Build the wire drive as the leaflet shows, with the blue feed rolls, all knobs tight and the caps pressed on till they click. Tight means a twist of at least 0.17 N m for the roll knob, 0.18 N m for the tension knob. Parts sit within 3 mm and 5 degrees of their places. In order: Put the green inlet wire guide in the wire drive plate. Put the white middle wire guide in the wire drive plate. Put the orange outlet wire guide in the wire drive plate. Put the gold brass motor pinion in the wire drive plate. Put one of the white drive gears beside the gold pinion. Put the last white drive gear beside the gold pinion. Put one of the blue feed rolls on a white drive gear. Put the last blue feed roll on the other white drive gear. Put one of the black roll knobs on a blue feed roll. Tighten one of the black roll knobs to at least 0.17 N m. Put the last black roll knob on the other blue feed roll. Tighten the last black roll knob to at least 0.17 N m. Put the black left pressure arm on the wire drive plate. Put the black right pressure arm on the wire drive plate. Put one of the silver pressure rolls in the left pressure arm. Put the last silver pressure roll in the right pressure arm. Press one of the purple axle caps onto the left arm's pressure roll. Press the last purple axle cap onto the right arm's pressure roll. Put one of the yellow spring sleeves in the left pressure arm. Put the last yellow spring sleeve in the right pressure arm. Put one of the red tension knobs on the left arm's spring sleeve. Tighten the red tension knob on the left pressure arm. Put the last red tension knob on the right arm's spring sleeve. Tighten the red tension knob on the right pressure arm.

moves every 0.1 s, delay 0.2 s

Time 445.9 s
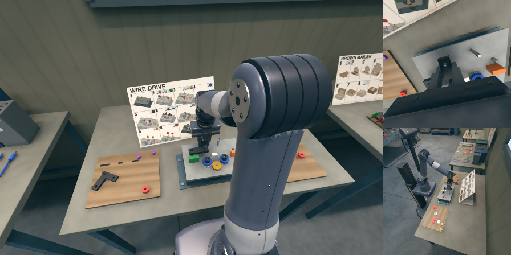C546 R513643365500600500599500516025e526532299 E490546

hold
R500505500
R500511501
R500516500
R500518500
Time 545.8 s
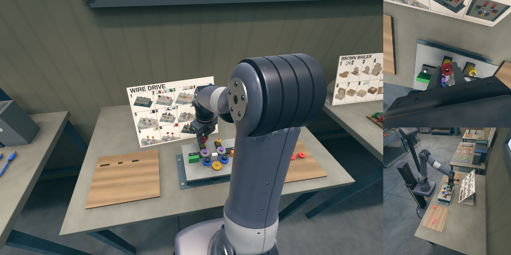C546 R512640369500600500586500551028e526533300 E490546

R500500498500556500500
R500500498500555500500
R500500498500556500500
R500500498500556500500
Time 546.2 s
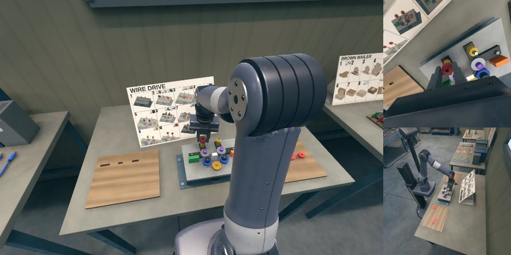C546 R512640369500600500595500470028e526533301 E490546

R500500498500556500500
R500500498500556500500
R499500498500556500500
R499500499499555500500
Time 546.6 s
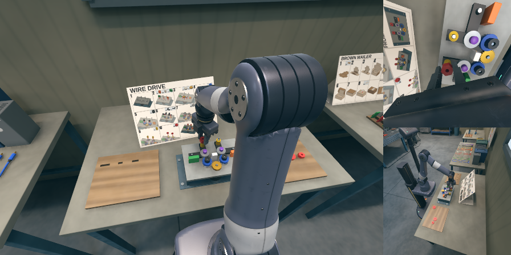C546 R512640369500600500541501409028e526533300 E490546

R499500499500551500500
R499500499500532500500
R499500499500512500500
hold
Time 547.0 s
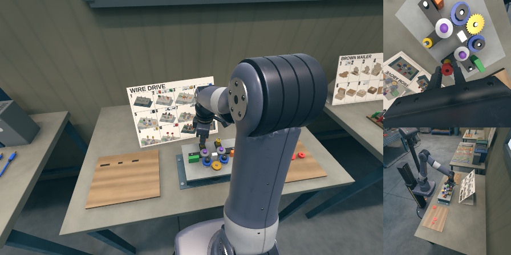C546 R512640369500600500466500406028e526533300 E490546

hold
R499500499500499500514
R499500499500499500508
hold
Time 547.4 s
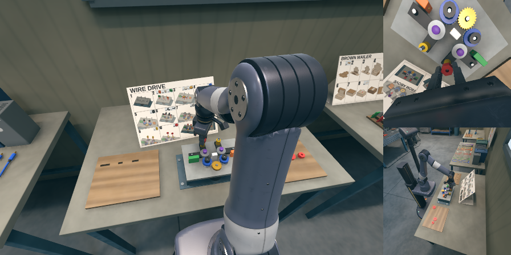C546 R512640368500600501462501408028e526533300 E490546

hold
R501499500499496500500
R501499500500477500500
R501500500500456500500
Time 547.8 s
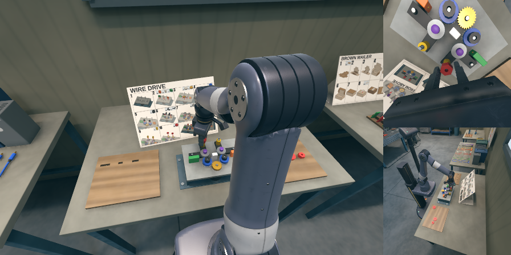C546 R512640368500600500463500407036e526533301 E490546

R501500499500446500500
R500500500500444500500
R500500500500444500500
R500499499500444500500
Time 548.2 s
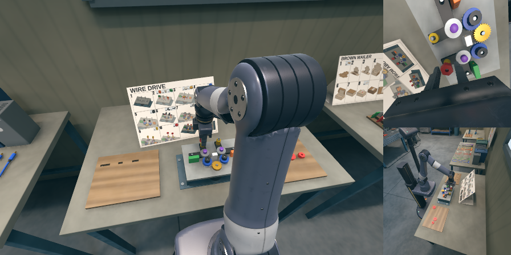C546 R512640369500600500526500403036e526533301 E490546

R501499499500445500500
R501499499499444500500
R501500500499445500500
R501500500500444500500
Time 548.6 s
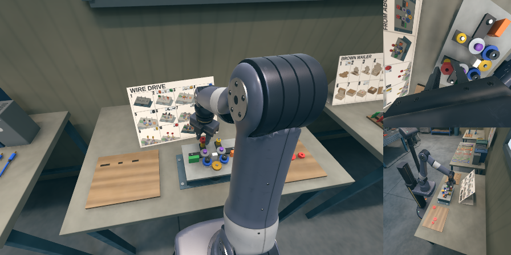C546 R512640368500600500589500455036e526533300 E490546

R501500500500444500500
R500499500500444500500
R500499500500444500500
R501499499500445500500
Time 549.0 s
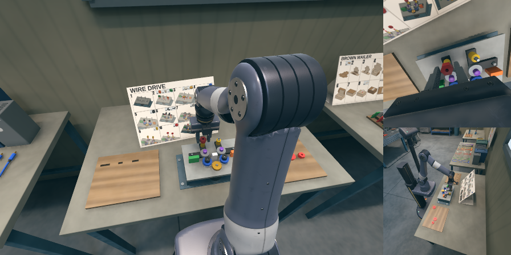C546 R512640369500600500593500536036e526533301 E490546

R501500499500444500500
R501500499500444500500
R500500500500444500500
R500500500500444500500
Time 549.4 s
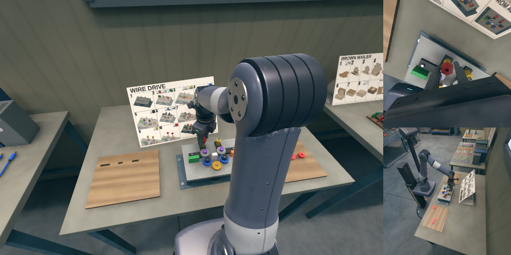C546 R512640369500600500535500594036e526533301 E490546

R500500500500444500500
R501499499500445500500
R501499499500444500500
R501499500500444500500
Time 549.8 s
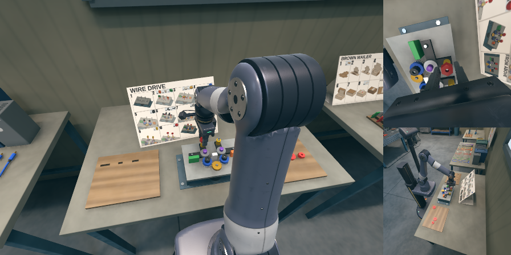C546 R512640369500600500454500589036e526533301 E490546

R500500500500445500500
R500500500500448500500
R501500499500468500500
R501499499500489500500
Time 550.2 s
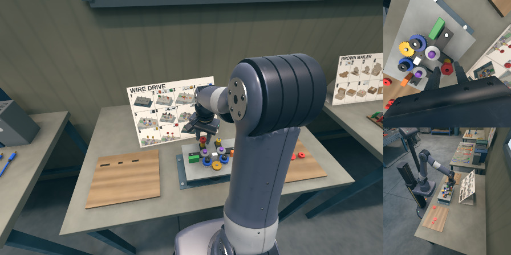C546 R512640369500600500403500526036e526533301 E490546

hold
R500500500500500500464
hold
hold
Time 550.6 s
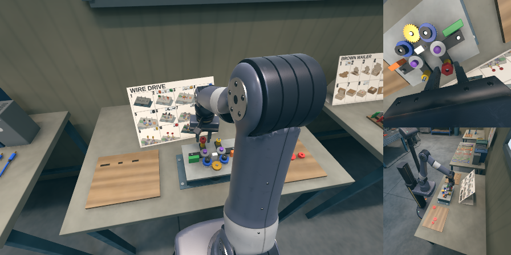C546 R512640368501600500400501507035e526533301 E490546

hold
R501499500500504501500
R500499500500524501500
R500500500500544500500
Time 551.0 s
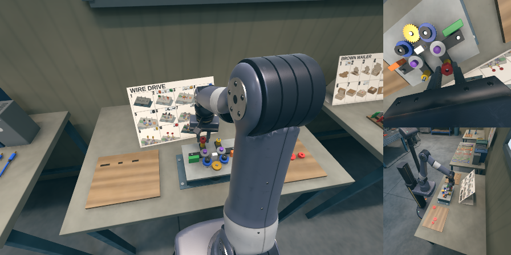C546 R512640368501600500400501508028e526533301 E490546

R500500500500554500500
R500500500500556500500
R501500500500555500500
R501500500500556500500
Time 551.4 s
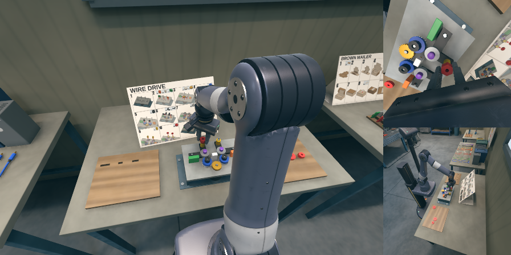C546 R512640369500600500425500566028e526533301 E490546

R501500499500556500500
R501500499500556500500
R501500499500556500500
R501500499500556500500
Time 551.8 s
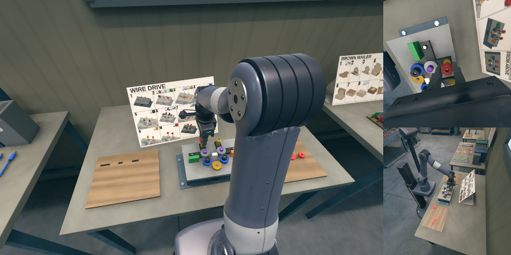C546 R512640369500600500499500600028e526533301 E490546

R501500499500556500500
R501500499500555500500
R501500499500555500500
R501500499500555500500
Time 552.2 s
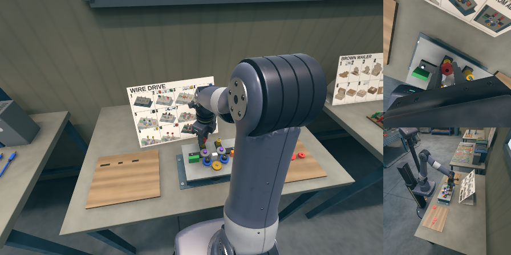C546 R512640369500600500574500567028e526533301 E490546

R501499499500556500500
R501499499500556500500
R500499499500556500500
R500499499500555500500
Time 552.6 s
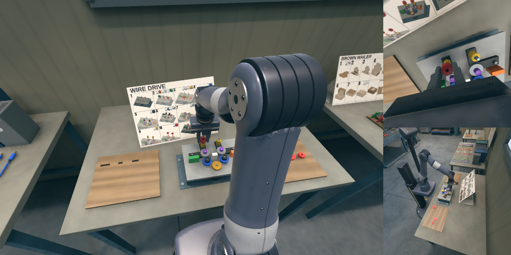C546 R512640369500600500600500490028e526533301 E490546

R500499499500556500500
R500499499500556500500
R500500499500556500500
R500500499500556500500
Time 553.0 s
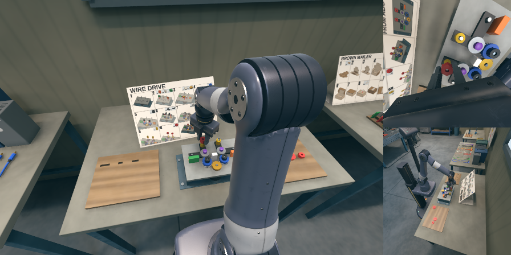C546 R512640369500600500559500420028e526533301 E490546

R500500499500556500500
R501500499500551500500
R501500499500533500500
hold
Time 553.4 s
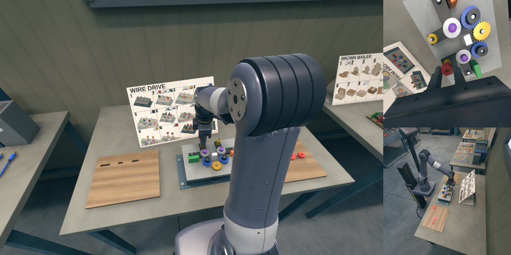C546 R512640369500600500481500402028e526533301 E490546

hold
hold
R500500499500500501514
R500500499500500500508
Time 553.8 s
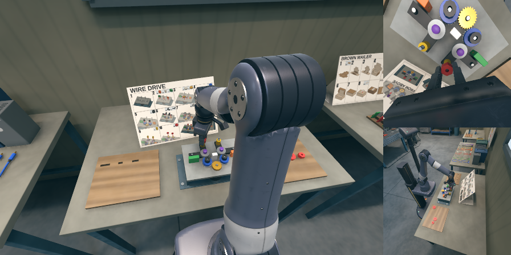C546 R512640369500600500462500407028e526533301 E490546

R501499499500500500500
hold
R501499500500487500500
R500500500500465500500
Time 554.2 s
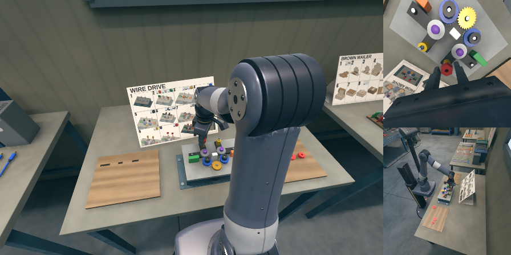C546 R512640368500600500462500407036e526533301 E490546

R500500500500450500500
R500500499500445500500
R501499499500444500500
R501499499500444500500
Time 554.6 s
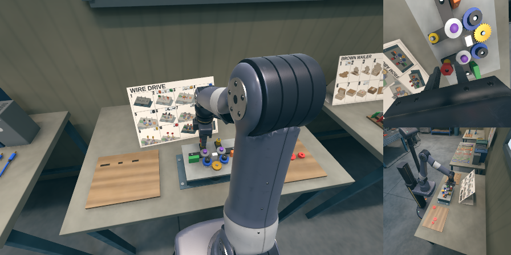C546 R512640368500600500526500403036e526533301 E490546

R501499499500444500500
R500499500500444500500
R500499500500445500500
R500500500499445500500
